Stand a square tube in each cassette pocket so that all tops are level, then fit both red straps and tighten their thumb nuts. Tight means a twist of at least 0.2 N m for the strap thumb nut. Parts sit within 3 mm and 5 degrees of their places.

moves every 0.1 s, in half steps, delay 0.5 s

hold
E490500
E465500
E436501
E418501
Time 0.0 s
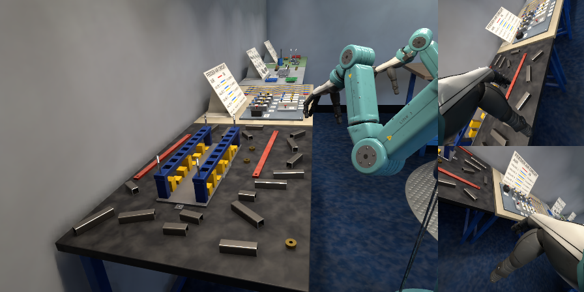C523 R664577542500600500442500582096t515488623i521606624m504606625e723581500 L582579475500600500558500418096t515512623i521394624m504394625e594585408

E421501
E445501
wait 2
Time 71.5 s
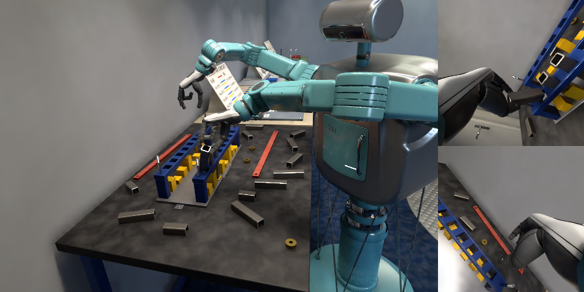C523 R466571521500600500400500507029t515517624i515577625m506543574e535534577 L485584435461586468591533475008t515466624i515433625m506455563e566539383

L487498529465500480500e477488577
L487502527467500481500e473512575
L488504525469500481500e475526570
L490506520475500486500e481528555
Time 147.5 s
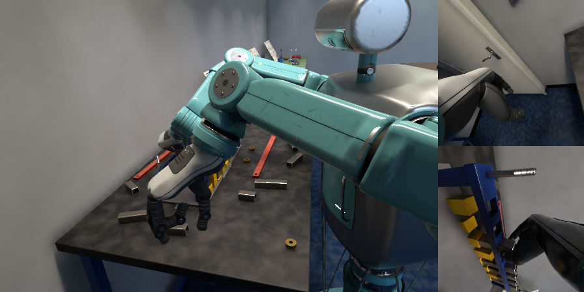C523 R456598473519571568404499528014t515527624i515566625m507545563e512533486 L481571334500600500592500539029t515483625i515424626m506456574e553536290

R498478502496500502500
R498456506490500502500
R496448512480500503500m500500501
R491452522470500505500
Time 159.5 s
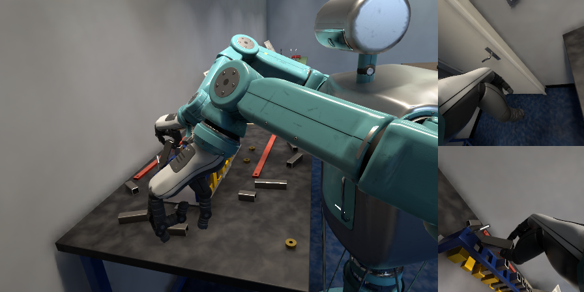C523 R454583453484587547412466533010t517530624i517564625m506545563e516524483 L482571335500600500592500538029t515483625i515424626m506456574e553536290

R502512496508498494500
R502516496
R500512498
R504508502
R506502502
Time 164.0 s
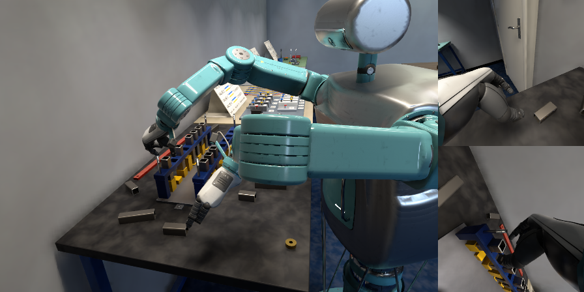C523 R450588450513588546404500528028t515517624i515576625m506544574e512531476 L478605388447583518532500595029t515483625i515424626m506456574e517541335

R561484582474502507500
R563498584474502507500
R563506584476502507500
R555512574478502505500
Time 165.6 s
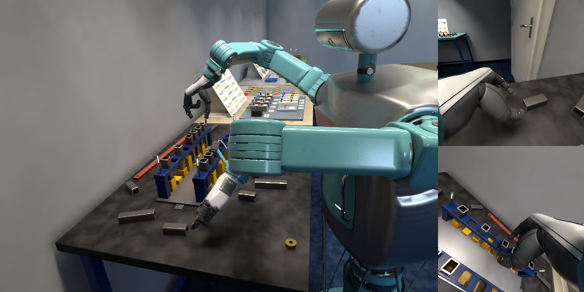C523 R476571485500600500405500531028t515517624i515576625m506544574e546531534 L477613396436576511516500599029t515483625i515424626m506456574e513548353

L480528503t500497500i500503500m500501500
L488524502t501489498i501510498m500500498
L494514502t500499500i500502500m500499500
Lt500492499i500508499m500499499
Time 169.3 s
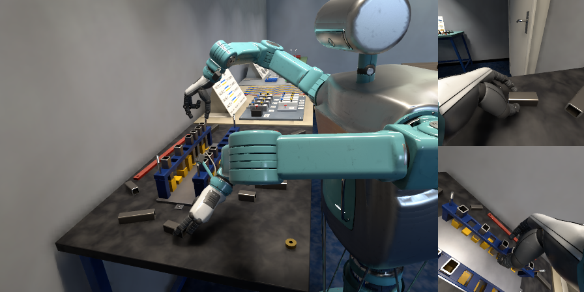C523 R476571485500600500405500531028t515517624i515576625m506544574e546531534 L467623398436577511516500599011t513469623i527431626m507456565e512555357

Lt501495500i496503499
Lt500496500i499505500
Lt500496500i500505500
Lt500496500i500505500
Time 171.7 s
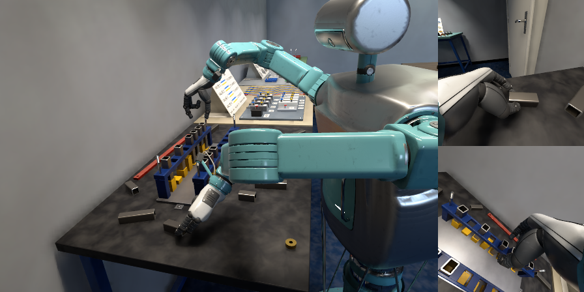C523 R476571485500600500405500531028t515517624i515576625m506544574e546531534 L466620397439578511519501598008t515468623i520434625m507456563e512554356

L483452465481522479500
L483452465479522479500
L483452467479524481500
L483454465477524483500
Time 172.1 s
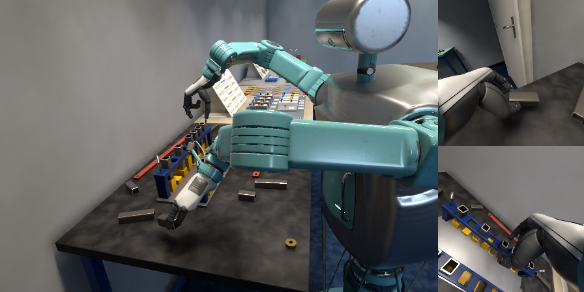C523 R476571485500600500405500531028t515517624i515576625m506544574e546531534 L464612392452587511532505595008t516468623i520434625m507456563e514544348

L485456465477526483500
L485456467477526485500
L485456467474524487500
L485456467474524487500
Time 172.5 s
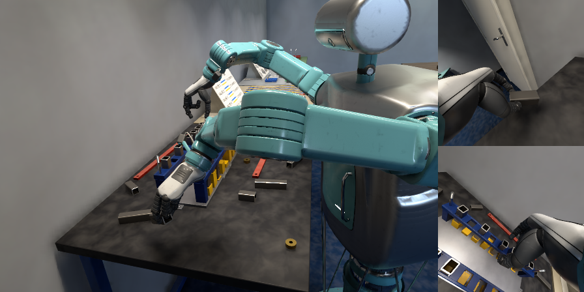C523 R476571485500600500405500531028t515517624i515576625m506544574e546531534 L461601383470595504550512585009t518468624i520434625m507455563e517536341

L487456468474526489500
L487458468474526491500
L487458470474526491500
L487460470474526493500
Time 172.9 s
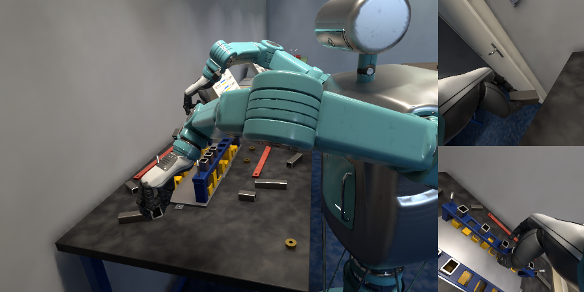C523 R476571485500600500405500531028t515517624i515576625m506544574e546531534 L458591376481598492567519572009t518468624i520434625m507455563e520530338

L487460468474526493500
L487460468472526495500t505471487
L489462468472526497500
L489464470474528497500
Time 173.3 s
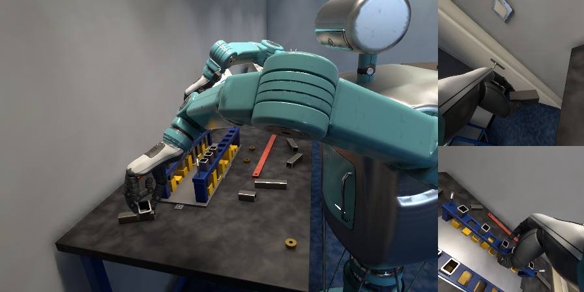C523 R476571485500600500405500531028t515517624i515576625m506544574e546531534 L456583368486596476580525554009t519468624i520434625m507455563e523524335

L489466470476526497500
L491474472480522499500
L493482476484516499500
L495492486492508500500
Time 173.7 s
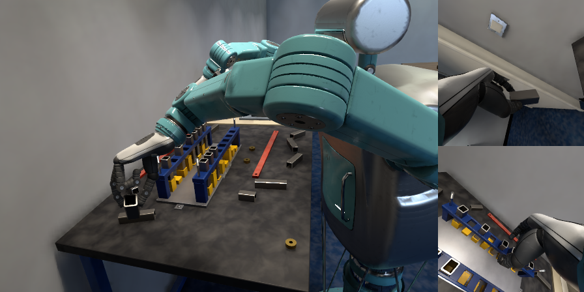C523 R476571485500600500405500531028t515517624i515576625m506544574e546531534 L453574361484591461590530533009t520468624i520434625m507455563e526520332

hold
L500500500
hold
hold
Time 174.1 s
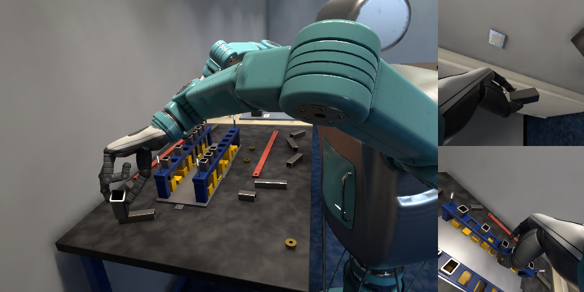C523 R476571485500600500405500531028t515517624i515576625m506544574e546531534 L451568354478584450594532511009t522468624i520434625m507455563e530517327

R500494500 L502492500
R502480500500500502500e494508504 L502478500t501471487e504488496
R504462500e490508504 L502460500500500502500e504478494
R504450500e490498500 L504446500e506470496
R502446500e488492496 L502444500e506472496
R498450500e490488494 L498452500e504472498
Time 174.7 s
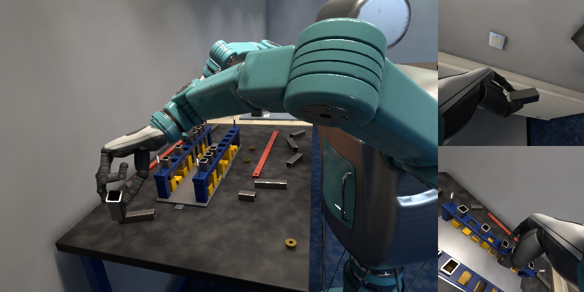C523 R476571485500600500405500531028t515517624i515576625m506544574e546531534 L450567353477582448594532509009t522468624i520434625m507455563e531517326

R496456500e492484494 L498456500e504472500
R498464500e492486494 L500464502e502476502
R498480500e494494494 L498478502e498482502
Re494506496 L496496500500500498500e496496500
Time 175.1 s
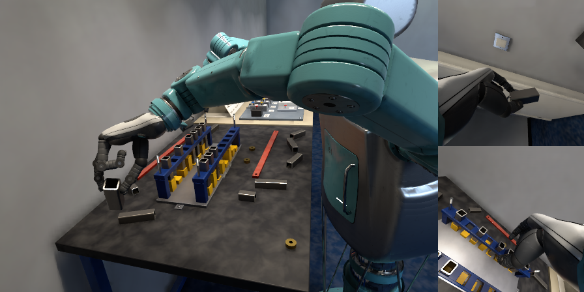C523 R477564485499600500405499531028t515517624i515576625m506544574e544532534 L451559353476582448594533509009t521468624i520434625m507455563e532513325

Lt500471487
hold
hold
hold
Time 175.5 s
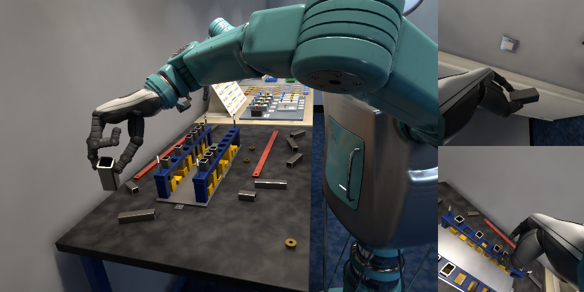C523 R476554485499600500405499531028t515517624i515576625m506544574e542529533 L451550353476582448594533509009t521468624i520434625m507455563e533507325

B499499500
B498496498
B495489495
B490481490
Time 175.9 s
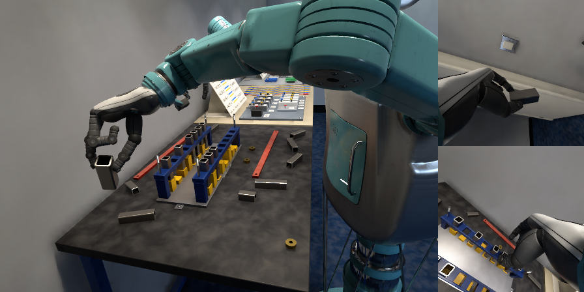C523 R476554485500600500405500531028t515517624i515576625m506544574e542530533 L450550353477583448594532509009t520468624i520434625m507455563e532507325

B485473486
B481465483
B477458480
B474453476
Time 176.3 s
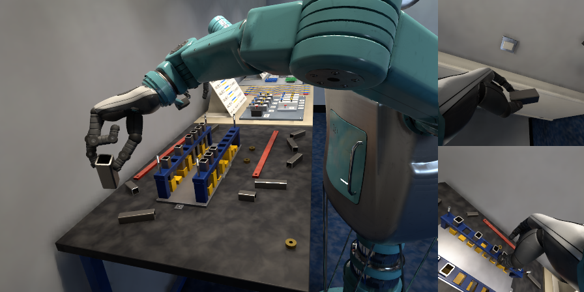C523 R476554485499600500405499531028t515517624i515576625m506544574e542530533 L450550354477583448594532509009t520468624i520434625m507455563e533507326

B472448474
L502498502 B469444472
B468442471
B467441470
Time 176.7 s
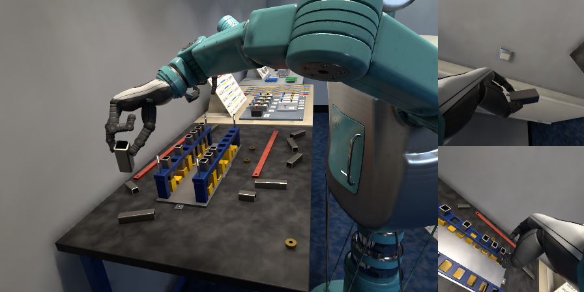C523 R485554502499600500406499535028t515517624i515576625m506544574e552530547 L454550371475583449595532505009t520468624i520434625m507455563e535507340

B467440470
B467441470
B468443471
B470446473
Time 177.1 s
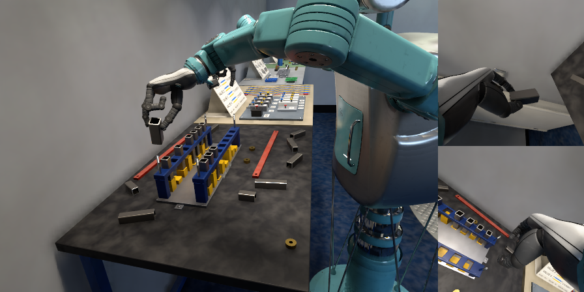C523 R504554534499600500409499542028t515517624i515576625m506544574e575530574 L462550406471583451595532498009t520468624i520434625m507455563e541507369

B472450475
B475455477
B479461480
B483468484
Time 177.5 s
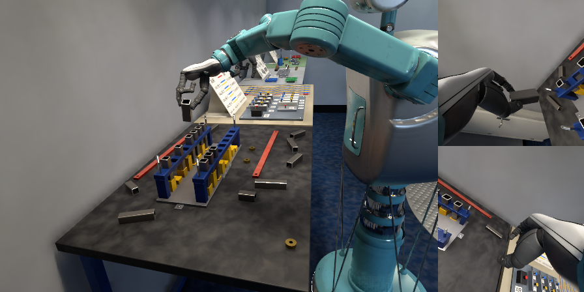C523 R529554570499600500413499550028t515517624i515576625m506544574e603530603 L476550447467582454594532489009t520468624i520434625m507455563e551507402

B487476488
B491484492
B496492496
hold
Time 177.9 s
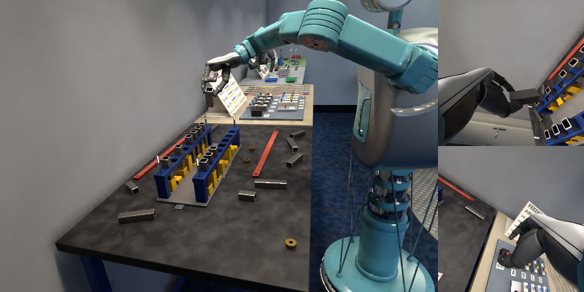C523 R551554595499600500417499556028t515517624i515576625m506544574e630530625 L489549476464582457593532482009t520468624i520434625m507455563e562507429

hold
hold
hold
hold
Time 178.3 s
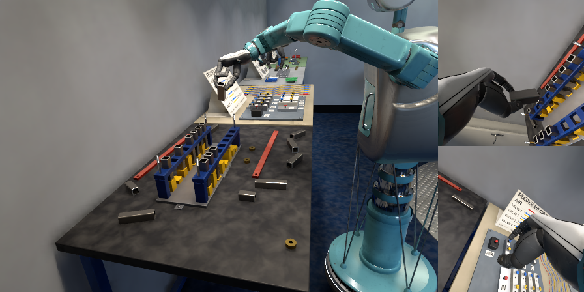C523 R566554612499600500420499560028t515517624i515576625m506544574e644530636 L500549496461582458592532478009t520468624i520434625m507455563e568507442

hold
hold
hold
L500502500
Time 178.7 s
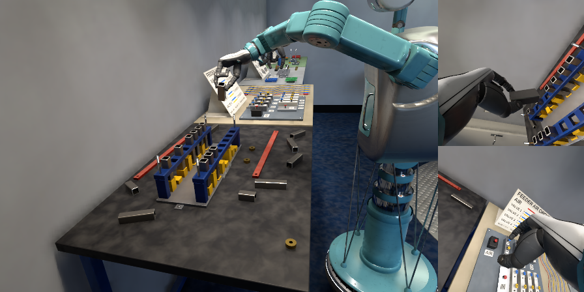C523 R566554612499600500420499560028t515517624i515576625m506544574e644530636 L499550496462583459592532478009t520468624i520434625m507455563e568507443

L500520500
L502546499
L502572499
L502588499
L502596499
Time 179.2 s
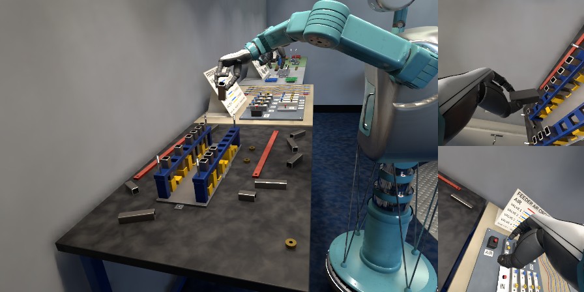C523 R567554612499600500420499560028t515517624i515576625m506544574e644530636 L500550496461582459592532478009t520468624i520434625m507455563e568507443

L502596501
L502586501
L502570499t500471488
L502550499
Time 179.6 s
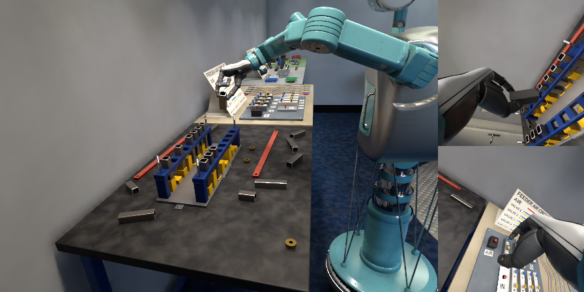C523 R567554612499600500420499560028t515517624i515576625m506544574e644530636 L500561496462582459592532478009t520468624i520434625m507455563e566510443

L500534500
L500518500
L500508500
hold
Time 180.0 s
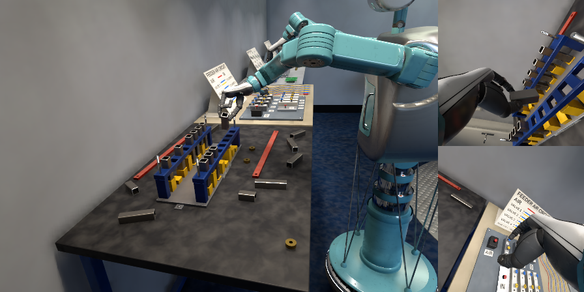C523 R567554612499600500420499560028t515517624i515576625m506544574e644530636 L500579496461582458592532478009t520468624i520434625m507455563e563519445

hold
Lt504471487
hold
hold
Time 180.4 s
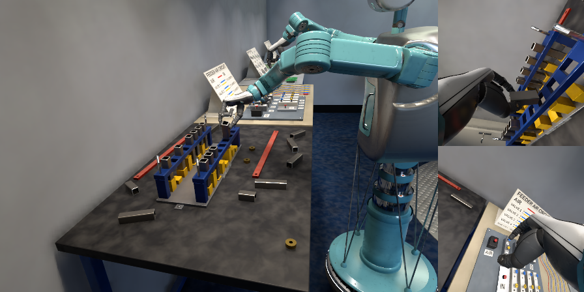C523 R567554612499600500420499560028t515517624i515576625m506544574e644530636 L500586496461582459592532478009t517468624i520434625m507455563e562524446

hold
hold
L499498498
hold
hold
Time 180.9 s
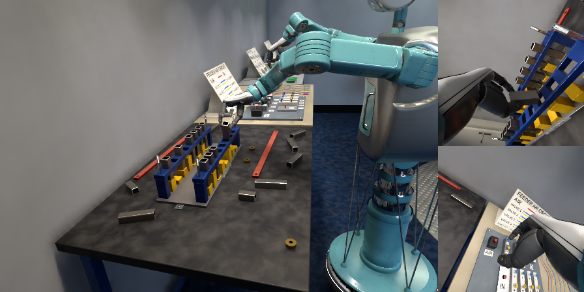C523 R567554612499600500420499560028t515517624i515576625m506544574e644530636 L500586496462582459592532478009t518468624i520434625m507455563e562524446

hold
L501494498506502500500
L503490495513502500500t505471487
L504490493519502501500
L503492491523504501500
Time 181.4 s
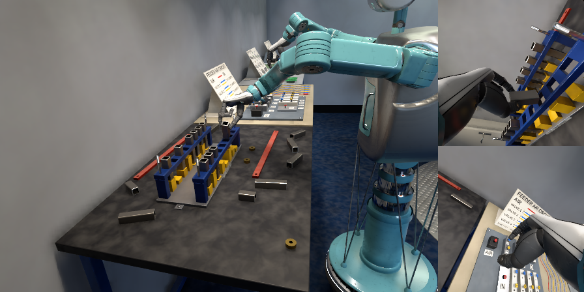C523 R567554612499600500420499560028t515517624i515576625m506544574e644530636 L500586496461582459592532478009t518468624i520434625m507455563e562524446

L502496491523504501500
L502498491519502501500
hold
L499500498504500499500
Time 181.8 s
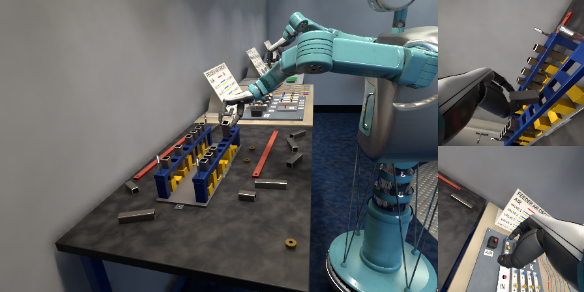C523 R567554612499600500420499560028t515517624i515576625m506544574e644530636 L500585495461585464592533479009t519468624i520434625m507455563e562523443

L500502500
hold
hold
hold
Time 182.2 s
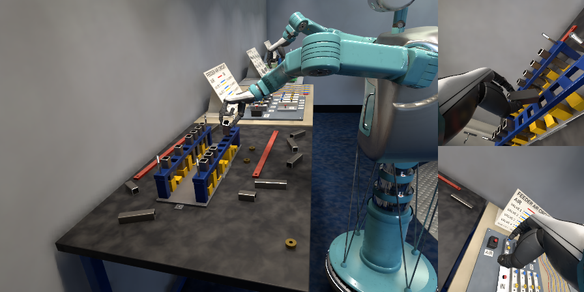C523 R567554612499600500420499560028t515517624i515576625m506544574e644530636 L501584494460589477591537482009t520468624i520434625m507455563e563524435

L499508498498506499500
L499518496498508499500
L499520496498506499500
L499514498
L502506499
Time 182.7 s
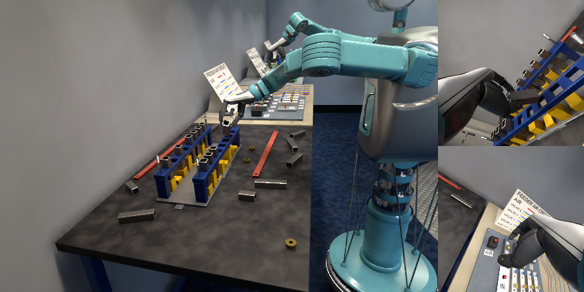C523 R567554612499600500420499560028t515517624i515576625m506544574e644530636 L501585494460589478591536482009t520468624i520434625m507455563e563524434

L505502496
L505500490
L505498488498500499500
L502498499487500491500
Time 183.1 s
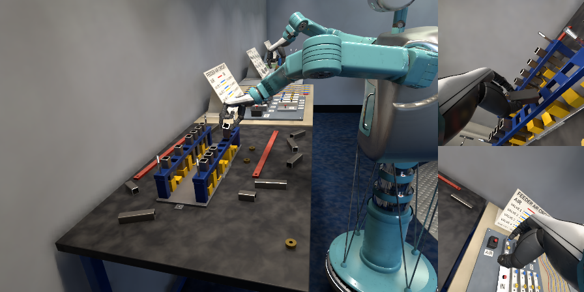C523 R567554612499600500420499560028t515517624i515576625m506544574e644530636 L501588493460589478591535478009t520468624i520434625m507455563e563526433

L497498511474500485500
L492498523468500483500
L490498524467500481500
L489500524467500481500
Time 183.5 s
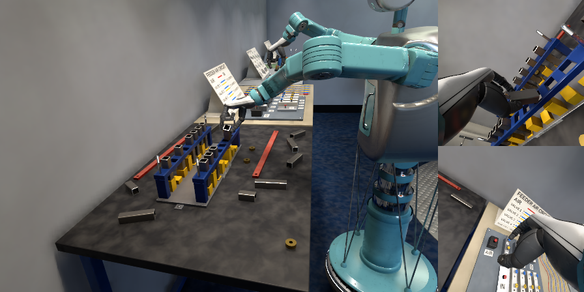C523 R567554612499600500420499560028t515517624i515576625m506544574e644530636 L501589492460589478591535478009t520468624i520434625m507455563e564526432

L488504522468500483500
L491506517475500487500
L495508510487500491500
L497508505495500497500
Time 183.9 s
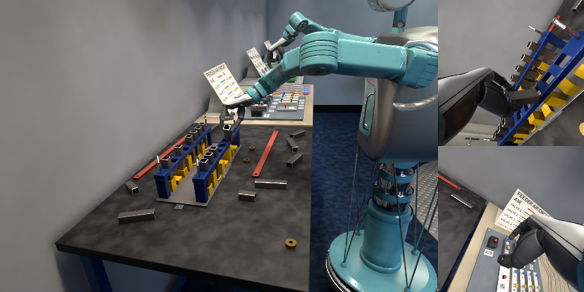C523 R567554612499600500420499560028t515517624i515576625m506544574e644530636 L501589493468588464593523473009t520468624i520434625m507455563e563524439

L499510502
hold
hold
hold
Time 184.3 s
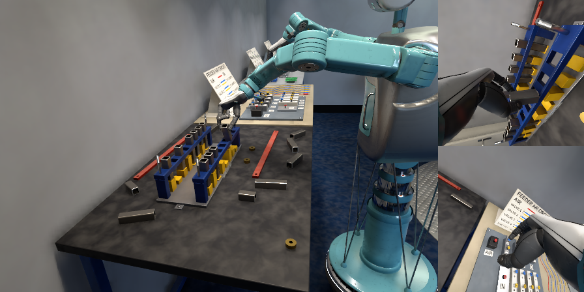C523 R567554612499600500420499560028t515517624i515576625m506544574e644530636 L499589497479581446595505470009t519468624i520434625m507455563e562524454

L499502498
L499496498
L499492498
L499490498
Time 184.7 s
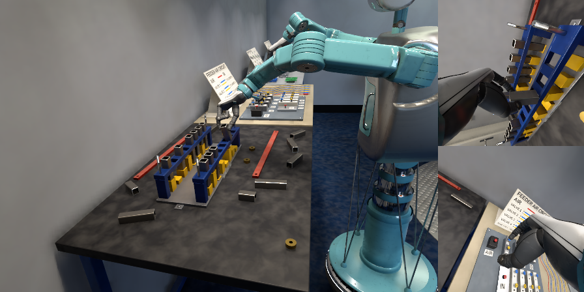C523 R567554612499600500420499560028t515517624i515576625m506544574e644530636 L499589498480580444595503470009t518468623i520434625m507455563e562524456

hold
L500496500
L500498500
hold
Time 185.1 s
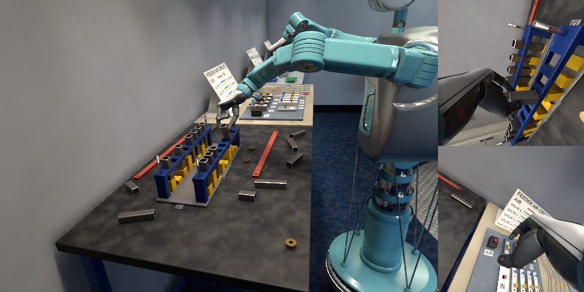C523 R567554612499600500420499560028t515517624i515576625m506544574e644530636 L499589498480580444595503470009t519468623i520434625m507455563e562524456

hold
L501492498506500505500
L502484493511500509500
L505482488519500515500
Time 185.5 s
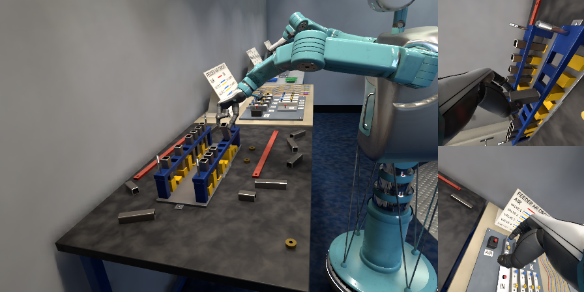C523 R567554612499600500420499560028t515517624i515576625m506544574e644530636 L499587498480580444595503470009t520468624i520434625m507455563e562523455

L507484488522498518500
L509490487523496520500
L511498488521496521500
L512502490518498520500
L508504493513498517500
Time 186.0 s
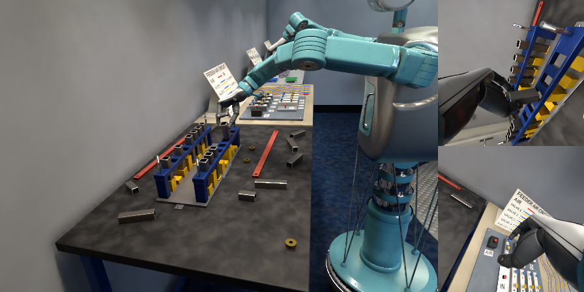C523 R567554612499600500420499560028t515517624i515576625m506544574e644530636 L499586497477582447595507470009t521468624i520434625m507455563e562522453

L505502494507498510500
hold
hold
L500500500
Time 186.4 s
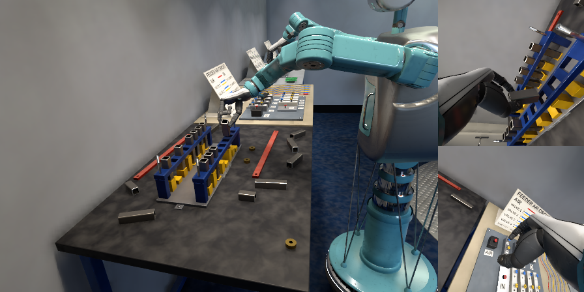C523 R567554612499600500420499560028t515517624i515576625m506544574e644530636 L500584495467585458594523474009t520468624i520434625m507455563e563521444

hold
hold
L501508498510502497500
L500514494518504497500
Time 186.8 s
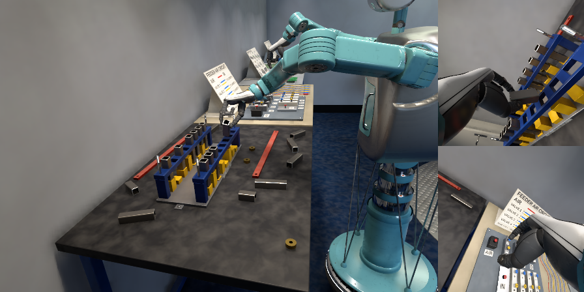C523 R567554612499600500420499560028t515517624i515576625m506544574e644530636 L501584494459584465591535478009t520468624i520434625m507455563e563522441

L500516494516504497500
L501514498
L502508499
L503504495
L505500488
L507498488498500499500
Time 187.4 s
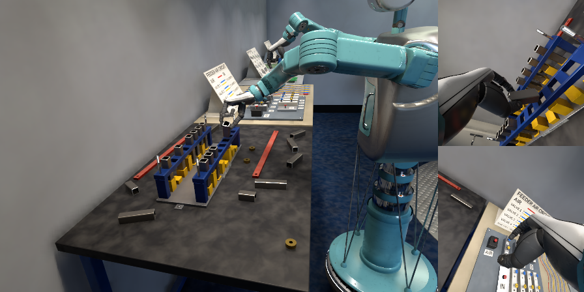C523 R567554612499600500420499560028t515517624i515576625m506544574e644530636 L501586494460587471591535478009t520468624i520434625m507455563e563523438

L502498499487500491500
L498498513474500485500
L492498523468500483500
L489498524465500481500
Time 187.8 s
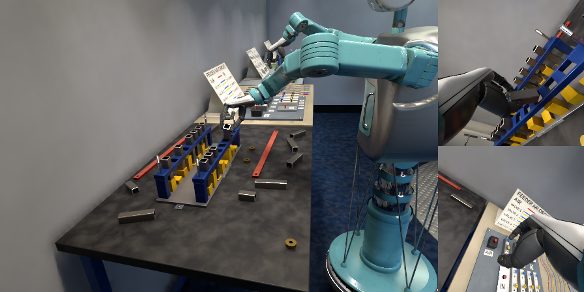C523 R567554612499600500420499560028t515517624i515576625m506544574e644530636 L501588493460588474591535479009t520468624i520434625m507455563e563525436

L489502524467500481500t501472488
L488504522470500482500
L491504517477500486500
L495506512485500492500
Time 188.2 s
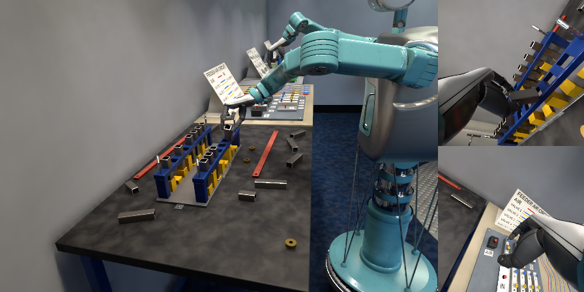C523 R567553612499600500420499560028t515517624i515576625m506544574e644530636 L502588492465587466593528476009t520468624i520434625m507455563e563523439

L497506505
L499508502
hold
hold
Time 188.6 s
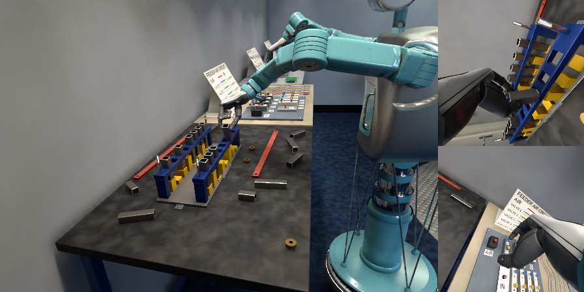C523 R567554612499600500420499560028t515517624i515576625m506544574e644530636 L500588496477581445596508472009t520468624i520434625m507455563e562523453

hold
L499500498
L499494498
L499490498
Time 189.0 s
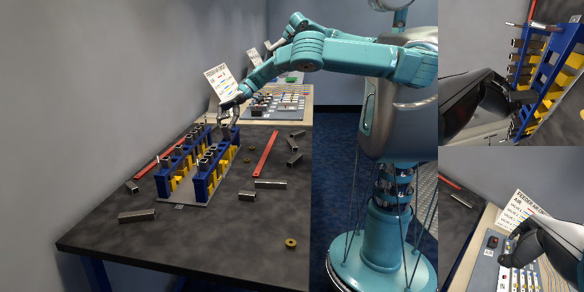C523 R567553612499600500420499560028t515517624i515576625m506544574e644530636 L499589498480577440596503471009t519468623i520434625m507455563e562524458

L500488500
L500490500
Lt504472488
L500498500
